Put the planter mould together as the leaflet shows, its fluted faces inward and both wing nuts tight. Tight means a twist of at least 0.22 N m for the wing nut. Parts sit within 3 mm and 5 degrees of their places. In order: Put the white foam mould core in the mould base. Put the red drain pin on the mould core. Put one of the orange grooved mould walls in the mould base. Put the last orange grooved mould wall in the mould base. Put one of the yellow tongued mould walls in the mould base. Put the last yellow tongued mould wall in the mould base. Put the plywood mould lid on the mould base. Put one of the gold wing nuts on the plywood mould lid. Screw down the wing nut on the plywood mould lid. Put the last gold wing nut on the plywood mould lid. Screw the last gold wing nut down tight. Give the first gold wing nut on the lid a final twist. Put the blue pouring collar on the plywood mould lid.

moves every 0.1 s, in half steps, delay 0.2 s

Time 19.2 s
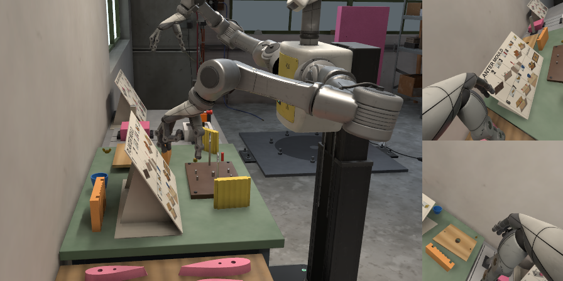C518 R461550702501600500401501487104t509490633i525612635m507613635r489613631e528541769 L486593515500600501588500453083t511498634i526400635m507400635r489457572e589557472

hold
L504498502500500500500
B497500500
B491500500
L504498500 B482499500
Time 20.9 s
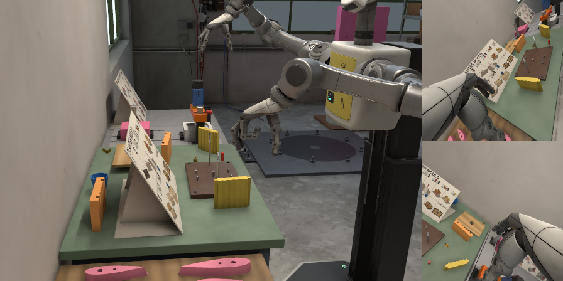C518 R514550710501600500401501487104t509490633i525612635m507613635r489613631e581540778 L539593523500600500589500454083t511498634i526400635m507400635r489457572e643556480

B424497500
B427497500
B430497501
B433498501
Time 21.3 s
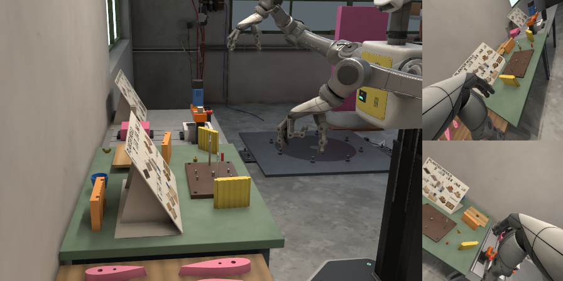C518 R541550714501600500401501487104t509490633i525612635m507613635r489613631e611541783 L566593527500600500589500454083t511498634i526400635m507400635r489457572e673556485

B437498500
B443498500
B449498501
B456499501
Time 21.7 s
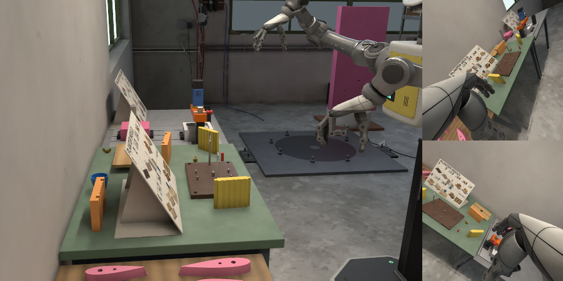C518 R572550720501600500401501487104t509490633i525612635m507613635r489613631e638541787 L598593532500600500589500454083t511498634i526400635m507400635r489457572e701556490

B463499500
B472499500
B480499500
B488500500
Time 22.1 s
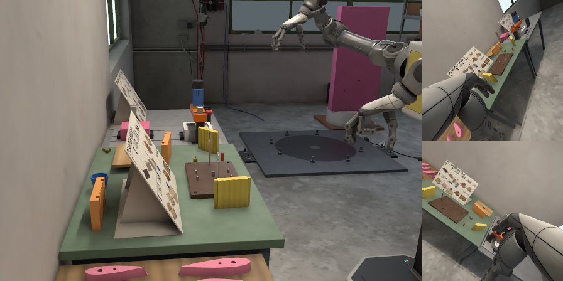C518 R590550722501600500401501487104t509490633i525612635m507613635r489613631e656541790 L617592535500600500589500454083t511498634i526400635m507400635r489457572e719557493

hold
hold
hold
hold
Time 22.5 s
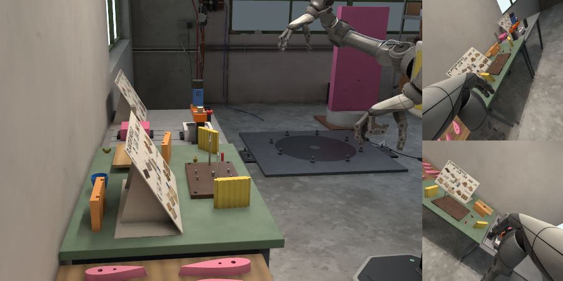C518 R596550723501600500401501487104t509490633i525612635m507613635r489613631e662541791 L622593536500600500589500454083t511498634i526400635m507400635r489457572e725557494

hold
hold
hold
hold
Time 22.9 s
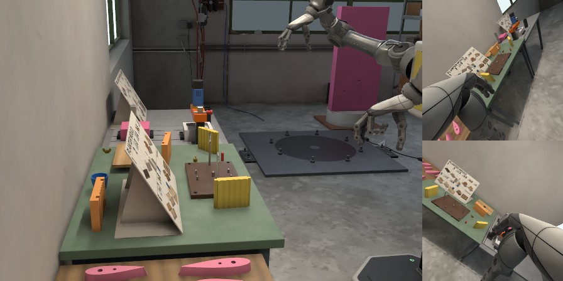C518 R596550723501600500401501487104t509490633i525612635m507613635r489613631e662541791 L622593536500600500589500454083t511498634i526400635m507400635r489457572e725556493

hold
R504502502 L504502502
R504508502e496512498 L504508500e497512501
R504516502e496522498 L504516500e497522501
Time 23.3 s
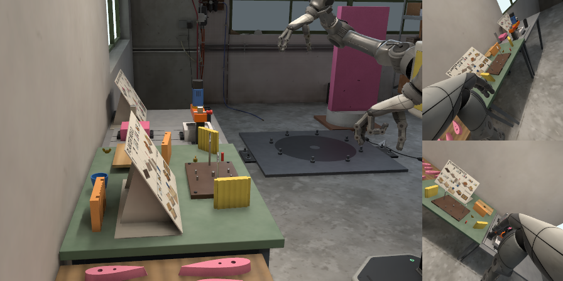C518 R596550723501600500401501487104t509490633i525612635m507613635r489613631e662541791 L622593536500600500589500454083t511498634i526400635m507400635r489457572e725556493

R502526501e495532497 L503526499e496530500
R502534501e496538498 L502534501e496536500
R503544499e496546498 L502542501e496546500
R503550499e496552498 L502548501e496554500
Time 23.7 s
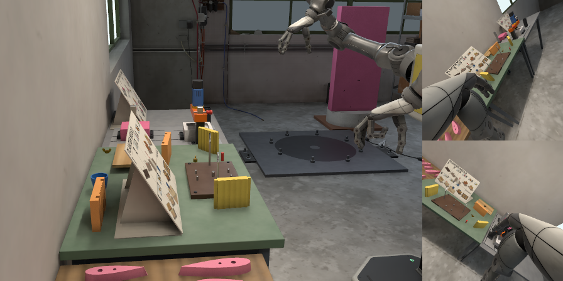C518 R596553723501600500401501487104t509490633i525612635m507613635r489613631e662544791 L622596536500600500589500454083t511498634i526400635m507400635r489457572e725560494

R502556501e497554501 L503556499e497556501
R502550501e501546503 L503550499e498548499
R504540502e500538500 L504540502e497540501
R504538502e498540499 L504538502e496540500
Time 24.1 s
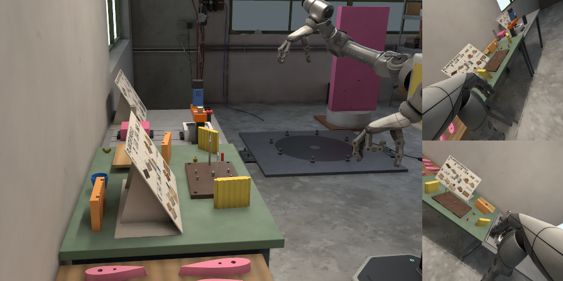C518 R596564723501600500401501487104t509490633i525612635m507613635r489613631e662554791 L622607535500600500589500454083t511498634i526400635m507400635r489457572e725570493

R504540502e496544498 L504542502e497544501
R502540501e496544498 L502540501e496544500
R502542501e496546498 L503540499e496546500
R502544501e496546498 L503542499e497548501
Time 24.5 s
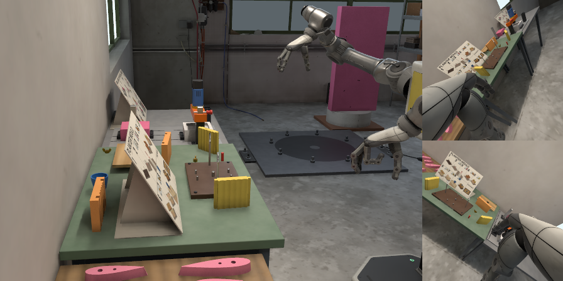C518 R596573723501600500401501487104t509490633i525612635m507613635r489613631e663562791 L622615536500600500589500454083t511498634i526400635m507400635r489457572e725578493

R503546499e496548498 L503546499e497548501
R503542499e495548497 L502544501e496548500
R502544501e495550497 L502544501e496548500
R502546501e496550498 L504546502e497550501
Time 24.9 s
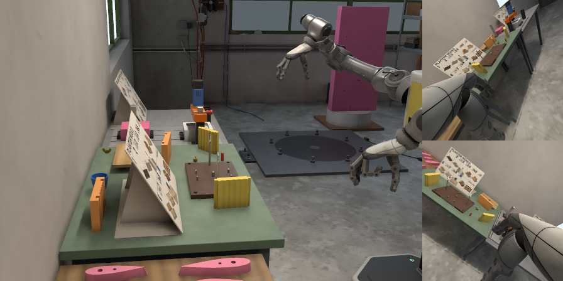C518 R596582723501600500401501487104t509490633i525612635m507613635r489613631e663571791 L622625536500600500589500454083t511498634i526400635m507400635r489457572e725587493

R502548501e498550499 L504546500e497550501
R504550502e498550499 L503550499e497552501
R504546502e496550498 L502546501e496550500
R502546501e496550498 L502546501e496550500
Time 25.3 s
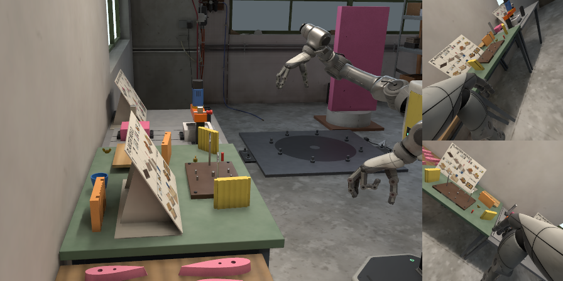C518 R596590723501600500401501487104t509490633i525612635m507613635r489613631e663581791 L622633536500600500589500454083t511498634i526400635m507400635r489457572e725597493

R502544501e496550498 L502544501e497550501
R502548501e496550498 L503548499e497550501
R503548499e496550498 L503546499e497550501
R503546499e496550498 L503546499e497550501
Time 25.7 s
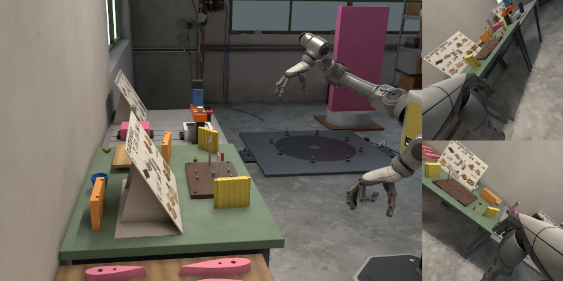C518 R596602723501600500401501487104t509490633i525612635m507613635r489613631e663591791 L622644536500600500589500454083t511498634i526400635m507400635r489457572e725607493

R502544501e496550498 L502544501e496550500
R502546501e496550498 L502546501e497550501
R502548501e498550499 L502548501e497550501
R502544501e496550498 L502544501e497548501
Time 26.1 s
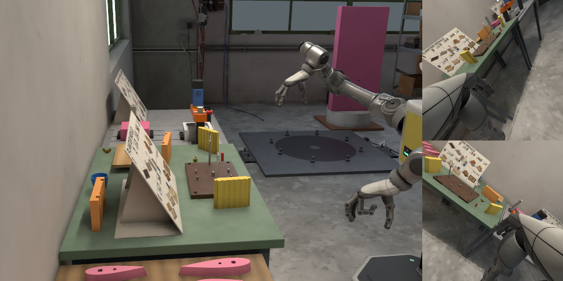C518 R596611723501600500401501487104t509490633i525612635m507613635r489613631e663601791 L622654535500600500589500454083t511498634i526400635m507400635r489457572e725617493

R502538501e493548496 L502538501e497546501
R502530501e493540496 L503528499e497538501
R503520499e493528496 L503520499e496526498
R503510499e496512498 L503510499
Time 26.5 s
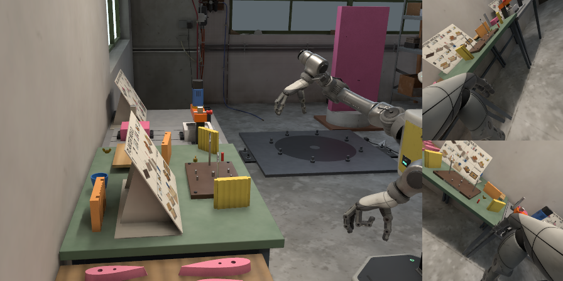C518 R596621723501600500401501487104t509490633i525612635m507613635r489613631e662611791 L622663536500600500589500454083t511498634i526400635m507400635r489457572e725627493

Re496504498
hold
hold
hold
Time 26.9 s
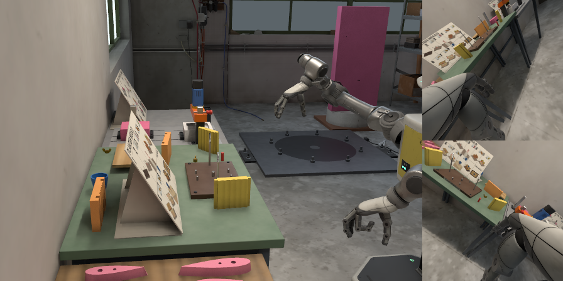C518 R596623723501600500401501487104t509490633i525612635m507613635r489613631e662614791 L622666535500600500589500454083t511498634i526400635m507400635r489457572e725630493

hold
R504502502 L502500501
R504506502e498510499 L502506501e497508501
R502514501e496518498 L502514501e496518498
R500524500e496528498 L502524501e496526498
R502532501e498534499 L502530501e498534499
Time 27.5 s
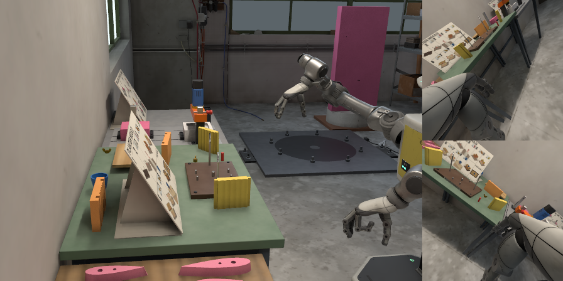C518 R596624723501600500401501487104t509490633i525612635m507613635r489613631e662615791 L622666536500600500589500454083t511498634i526400635m507399635r489457572e725630494

R504540502e498544499 L504540500e498544499
R502546501e498548499 L503546499e498550499
R502554501e498552499 L502554501e498554499
R502556501e502552501 L502556501e498556499
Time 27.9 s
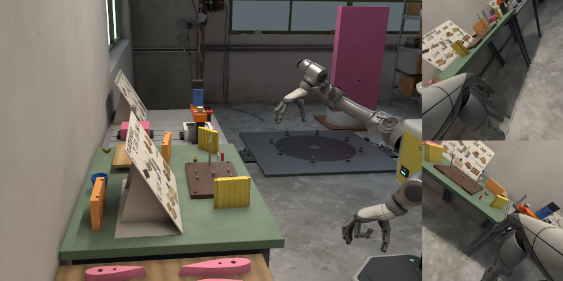C518 R596630723501600500401501487104t509490633i525612635m507613635r489613631e662621791 L622672536500600500589500454083t511498634i526400635m507400635r489457572e725637493

R502554501e500550500 L502554501e498554499
R502548501e498548499 L502548501e497550501
R502544501e496548498 L502544501e497546501
R502546501e498550499 L503546499e498550499
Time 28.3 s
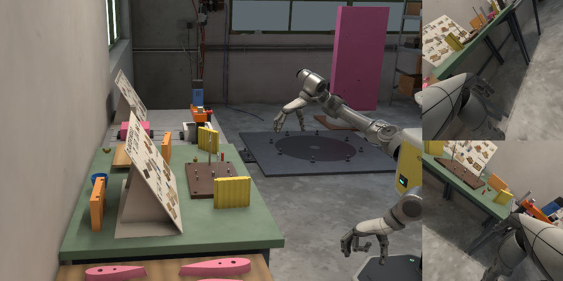C518 R596642723501600500401501487104t509490633i525612635m507613635r489613631e663631791 L622685536500600500589500454083t511498634i526400635m507400635r489457572e725648493

R503548499e496550498 L503548499e498552499
R503548499e498550499 L502548501e497550501
R502546501e498548499 L502546501e497548501
R502546501e498550499 L502546501e497550501
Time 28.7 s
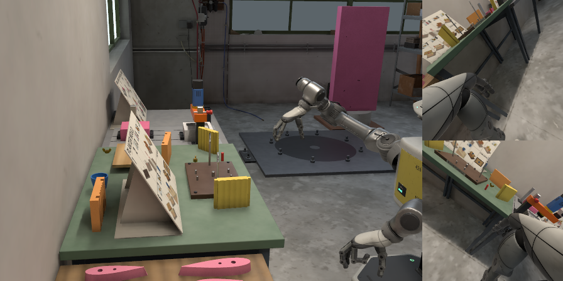C518 R596652723501600500401501487104t509490633i525612635m507613635r489613631e663641791 L622695536500600500589500454083t511498634i526400635m507400635r489457572e725658493

R502546501e496550498 L503546499e497550501
R500544500e496550498 L502544501e497548501
R502548501e498550499 L500546500e497550501
R502548501e498550499 L500548500e497550501
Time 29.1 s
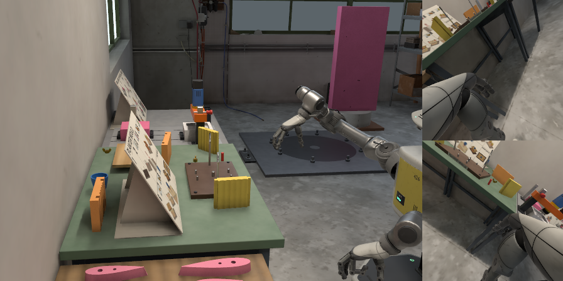C518 R596662723501600500401501487104t509490633i525612635m507613635r489613631e663651791 L622705536500600500589500454083t511498634i526400635m507400635r489457572e725667493

R502548501e498550499 L503548499e498550499
R502544501e496550498 L503546499e498550499
R502546501e496550498 L502546501e498550499
R502548501e498550499 L502548501e497550501
